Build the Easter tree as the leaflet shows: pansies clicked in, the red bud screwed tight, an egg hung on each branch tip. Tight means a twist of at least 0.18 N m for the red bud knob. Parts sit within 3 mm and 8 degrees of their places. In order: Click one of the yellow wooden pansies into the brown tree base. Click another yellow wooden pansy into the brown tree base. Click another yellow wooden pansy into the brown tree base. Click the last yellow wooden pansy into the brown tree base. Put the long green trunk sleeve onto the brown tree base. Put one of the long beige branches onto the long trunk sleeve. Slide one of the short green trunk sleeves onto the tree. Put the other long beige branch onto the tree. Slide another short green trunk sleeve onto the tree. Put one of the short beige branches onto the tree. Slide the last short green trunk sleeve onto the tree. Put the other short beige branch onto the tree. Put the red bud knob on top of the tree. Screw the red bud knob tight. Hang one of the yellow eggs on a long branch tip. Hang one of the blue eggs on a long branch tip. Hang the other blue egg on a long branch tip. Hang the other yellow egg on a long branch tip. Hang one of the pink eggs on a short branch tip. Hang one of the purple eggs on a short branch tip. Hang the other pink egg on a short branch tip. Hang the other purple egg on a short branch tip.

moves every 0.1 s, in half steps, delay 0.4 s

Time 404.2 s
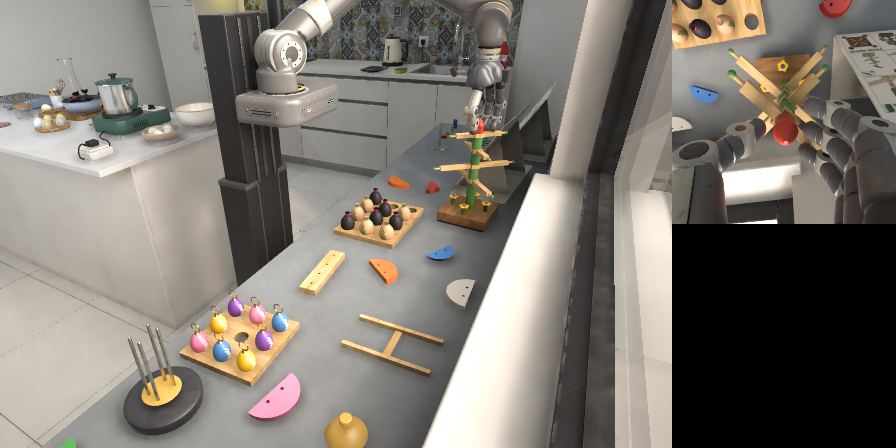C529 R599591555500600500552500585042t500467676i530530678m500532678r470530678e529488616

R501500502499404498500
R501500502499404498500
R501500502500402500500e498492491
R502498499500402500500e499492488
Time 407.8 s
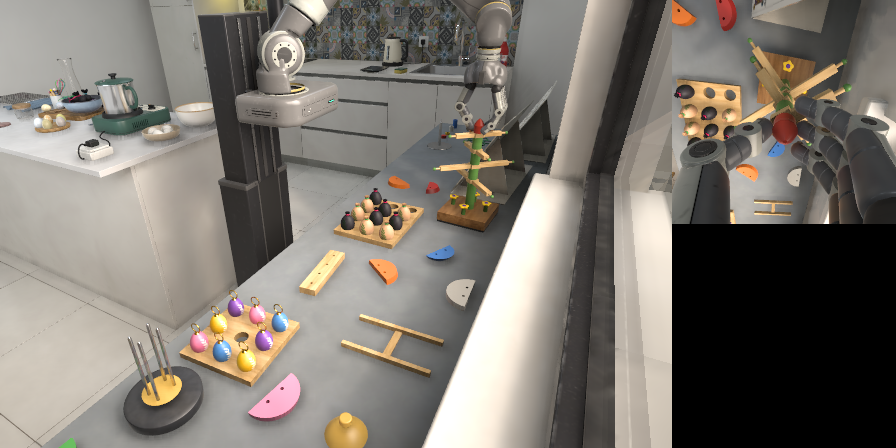C529 R599591555500600500589500454026t500475675i530522678m500525679r470522677e523470589

Ri500497500
hold
Ri500499500m500488497r500498500
Ri500499500
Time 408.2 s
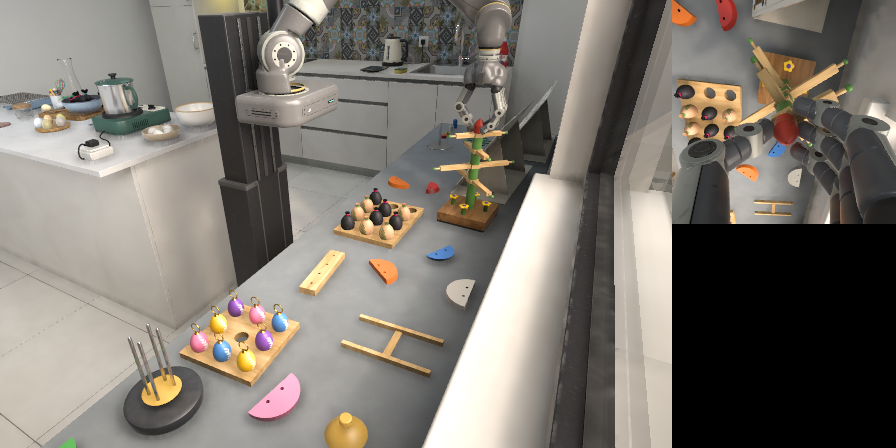C529 R599592555500600500589500454024t500478674i530517676m500524678r470518676e523470589

Rt500512496m500487497
Ri500498500r500499500
R502498499500504500500
R502500499500512500500r500499500
R500500500500518500500t500513496m500486496
R500500500500522500500
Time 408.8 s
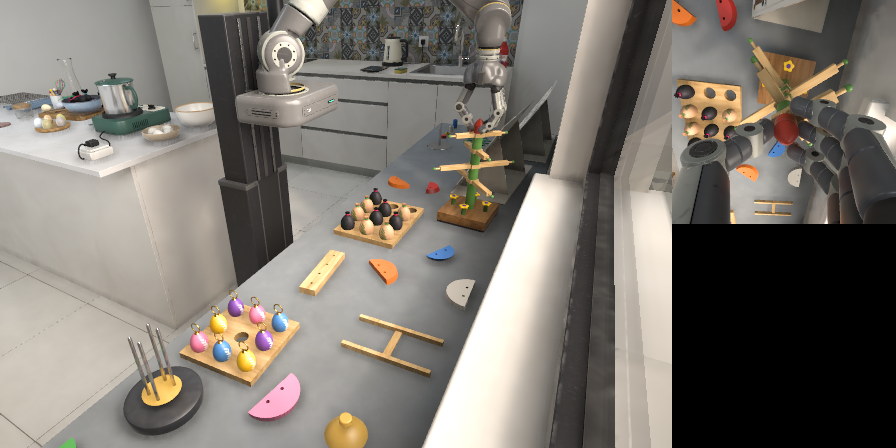C529 R599592555500600500589500454023t500478675i530514676m500524679r470515675e522470589

R502502499500522500500
R502500499500518500500
R502500499500512500500
hold
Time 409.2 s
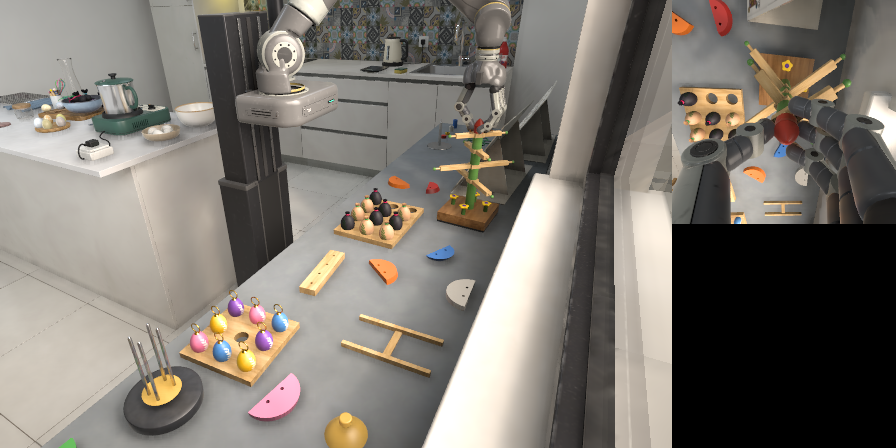C529 R599592555500600500583500444023t500479675i530513676m500525679r470514675e522470590

hold
R502502499501508502500t500511496
R500502500501516502500
R500502500500524500500t500510496
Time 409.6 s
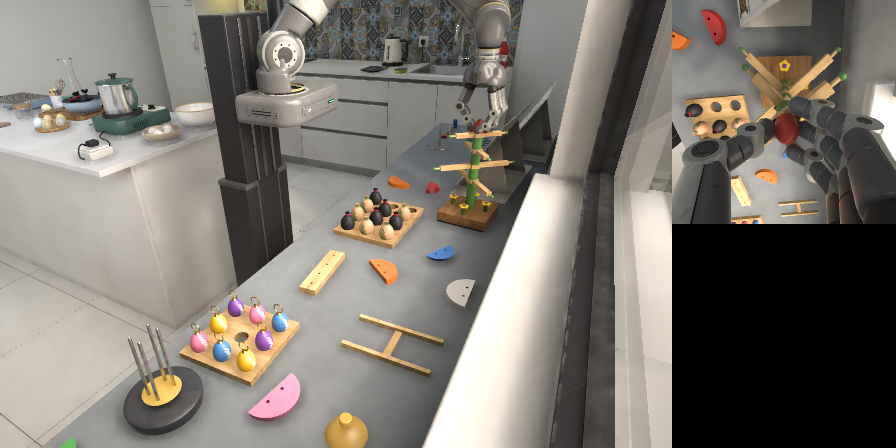C529 R599592556500600500578500437023t500479675i530513676m500525679r470514675e523470591

R500502500500526500500
R500502500500524500500
R500502500500520500500
R499502498500512500500
